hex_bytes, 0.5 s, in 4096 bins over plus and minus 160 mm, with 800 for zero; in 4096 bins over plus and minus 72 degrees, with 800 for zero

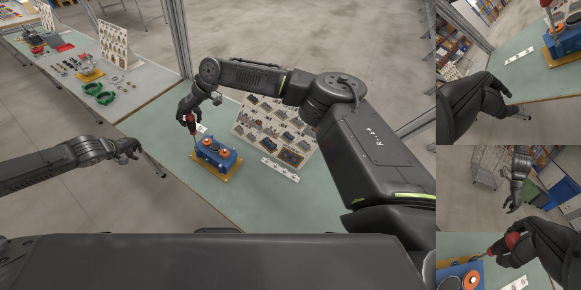R -99 403 375, 2 100 0, -98 2 -21, 37, tips 13 14 105, 20 64 105, 5 64 105, -8 33 55, -18 33 50. L -322 508 296, 0 100 0, -17 0 -99, 10, tips 13 -24 105, 13 -56 106, 5 -37 62, -9 -34 55, -18 -33 50. Base. Head 0 56. Camera 1551, 0 83 56, 100 0 0

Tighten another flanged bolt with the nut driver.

7FD8057FD7F77FE694D708058567FB7FB79E7FD8007988048008008008008008007FC802801800800800E16800800800800800800800800800800800800800800800800800800800800
